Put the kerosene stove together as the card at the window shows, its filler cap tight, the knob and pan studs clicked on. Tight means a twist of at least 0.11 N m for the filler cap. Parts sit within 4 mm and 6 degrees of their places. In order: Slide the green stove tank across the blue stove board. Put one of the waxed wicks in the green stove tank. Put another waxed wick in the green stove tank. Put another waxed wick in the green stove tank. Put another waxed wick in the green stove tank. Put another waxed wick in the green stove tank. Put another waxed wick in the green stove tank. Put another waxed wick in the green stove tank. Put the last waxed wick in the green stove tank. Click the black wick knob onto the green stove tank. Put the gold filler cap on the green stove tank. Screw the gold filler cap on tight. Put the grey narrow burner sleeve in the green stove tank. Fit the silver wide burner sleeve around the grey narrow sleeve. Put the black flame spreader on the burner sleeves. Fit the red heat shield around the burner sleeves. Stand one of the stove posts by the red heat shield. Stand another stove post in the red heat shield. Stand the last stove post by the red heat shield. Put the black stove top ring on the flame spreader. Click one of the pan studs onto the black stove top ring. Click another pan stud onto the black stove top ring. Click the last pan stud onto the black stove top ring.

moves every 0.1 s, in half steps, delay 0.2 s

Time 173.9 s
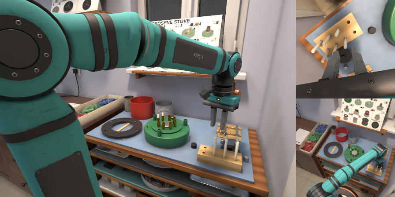C518 R562580390499600500433500574026

R499530499
R499512499500500497474
hold
hold
R499498499
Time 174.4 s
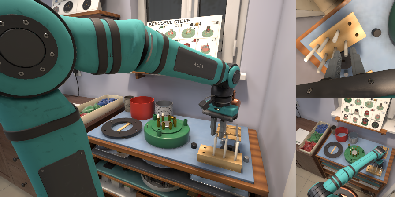C518 R563588390500600500433500574009

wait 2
R499496499
R499484499
R499468499
R499450499
R494436500500498500500
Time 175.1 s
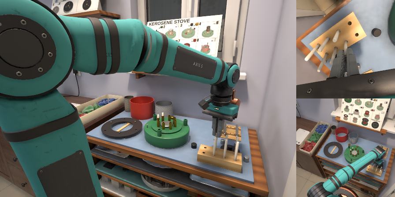C518 R563587390500600500433500574007

R477424514500494500500
R455418529499486501500
R431422548500476500500
R413430561501468501500
R402438569501462501500
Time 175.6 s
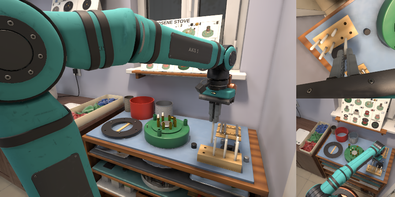C518 R559574392501600500430501572007

R397444570500458503500
R394450573500458503500
R394458575501458502500
R391466576501464502500
R390476576501470502500
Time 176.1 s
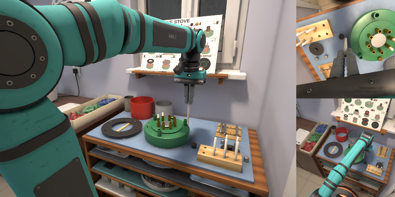C518 R536559409501600499411501547007

R393488575501482502500
R400504569
R423520553
R450532533
R476528516
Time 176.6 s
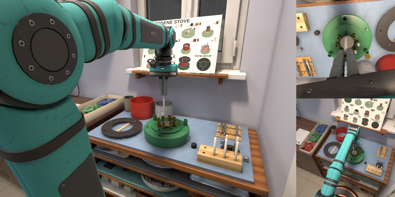C518 R513556425501600499405501531007

hold
hold
hold
R500510500
R501522502
R501528502
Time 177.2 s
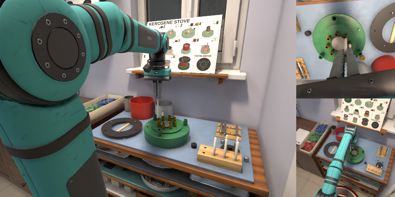C518 R509560429500600500405500531007

R500524500
R499520498
R499516498
R499510498
hold
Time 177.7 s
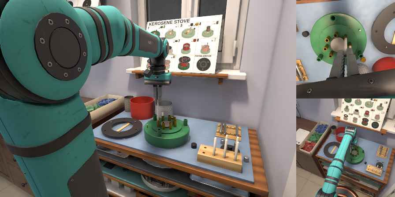C518 R509565429500600499405500531007

hold
hold
R499534496502500499500
R499570496504500499500
R497598497
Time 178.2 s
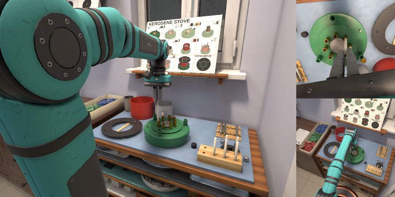C518 R509567429500600500405500531007

R497598497
R499574496
R499546498
R499520498
hold
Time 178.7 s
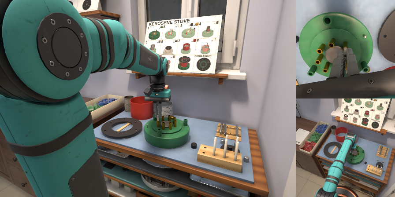C518 R509584429501600501405501531007

hold
R499502498500500500515
hold
hold
R499494498
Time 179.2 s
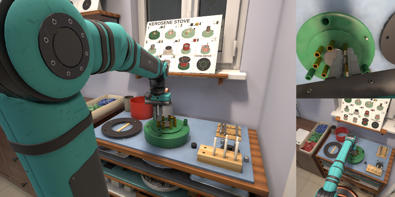C518 R509588429501600501405500531010

R499482498
R501468496
R510452486
R525444473500504500500
R548444453500512500500
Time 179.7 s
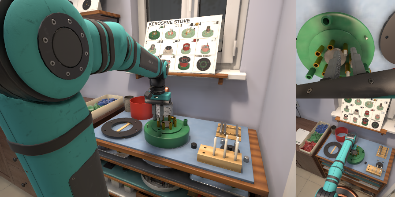C518 R509586429501600501405500531022

R567450436500524500504
R579460423498532501500
R584468419498538501500
R587474418497542499500
R589480416499544498500
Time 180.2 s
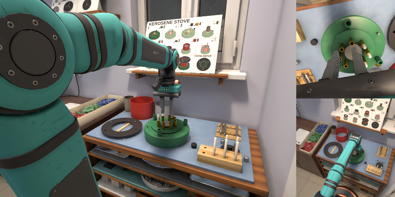C518 R520575418500600501409500542026

R588484414499544498500
R586490415499544498500
R588498416497540500500
R588506416497536500500
R583516421499528499500
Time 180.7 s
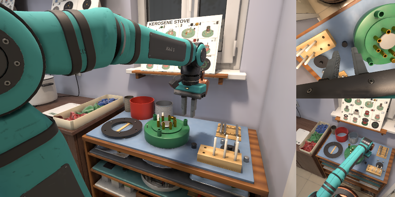C518 R539571400500600501428499569026

R573524430498518499500
R554532448498510499500
R534534466
R514526483
hold
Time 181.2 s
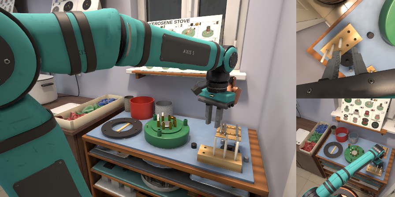C518 R557574384499600501443499582026

R499502497
hold
hold
R498520499
R498540499
R498552499
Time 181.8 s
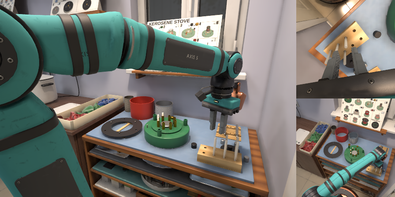C518 R559578382500600500443500582026

R498548499
R497530498501500498500
R497514498501500498474
hold
hold
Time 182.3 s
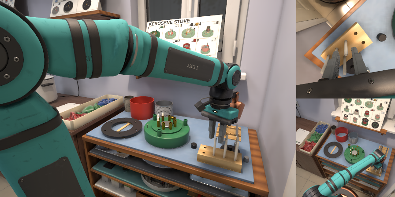C518 R559588382500600500443500582026

hold
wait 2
R498496499
R498484499
R498468499
R498450499
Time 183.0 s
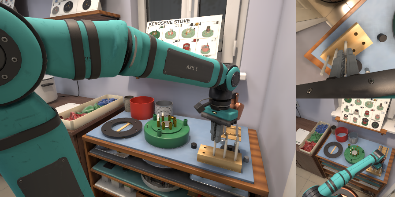C518 R558588382500600500443500582007

R496436502
R488428518500496500500
R477422537500492500500
R462428561500486500500
R453434579499480502500
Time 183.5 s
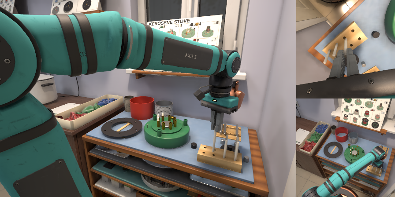C518 R557576384500600500442500582007

R444444591499476502500
R442448597502474501500
R440454599502474501500
R439458599501472501500
R439464601501472501500
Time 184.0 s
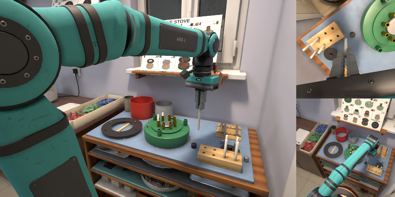C518 R547562402501600499430501571007

R438470601501472501500
R437478603501472502500
R438486604501474502500
R440498601501476502500
R445510590501480502500
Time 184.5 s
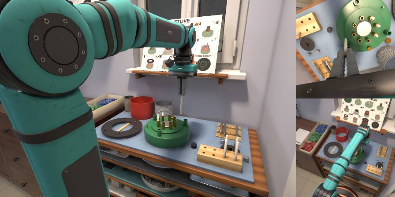C518 R533555425501600499416501554007

R459524565501486502500
R474530541501490502500
R489522519
R496512506
hold
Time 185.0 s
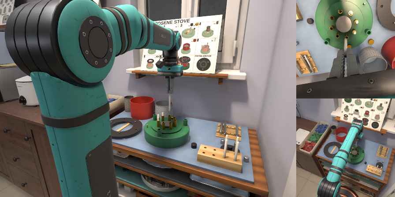C518 R524559442500600499410500543007

hold
hold
R502510499
R502522499
R502526499
R501522497
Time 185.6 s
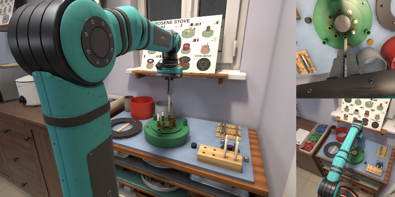C518 R523560442500600500410500543007

R501516497
R499514498
R499510498
hold
hold
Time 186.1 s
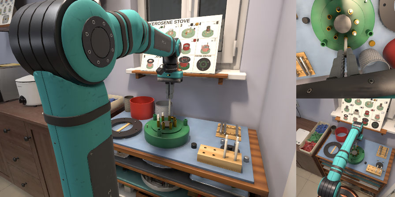C518 R524566442500600499410500543007

hold
R499532498502500499500
R498570496501500497500
R498598496
R499598498
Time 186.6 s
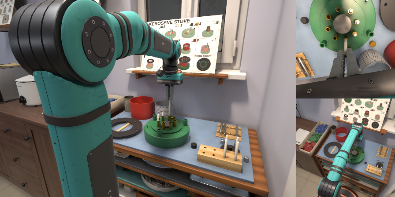C518 R524568442500600500410500543007

R499574498
R499546498
R498518496
R499504498
hold
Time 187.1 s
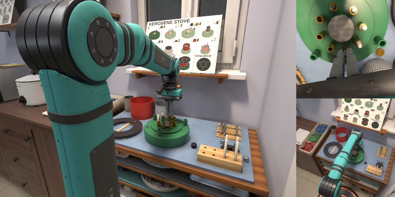C518 R524587442501600500410501543007

hold
R499498498500500500515
hold
hold
R499496498
R499484498
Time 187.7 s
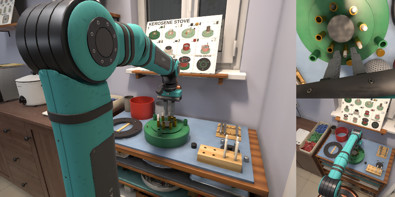C518 R524587442501600500410501543022

R502468495
R512450483
R527442467502502499500
R546444443500512500500
R566452424500524500504
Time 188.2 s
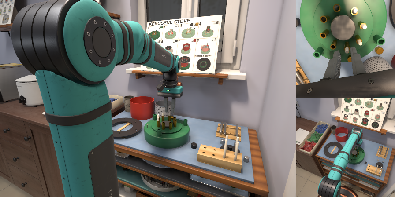C518 R525582441501600500410501543022

R576460410500534500500
R580466405500540500500
R580474402500544500500
R582480401500546500500
R581486401500544500500
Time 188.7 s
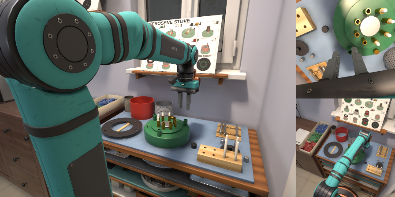C518 R538573425500600500419500559026

R582492401499540499500
R581498401499528499500
R580506400
R575516404498506499500
R568526413
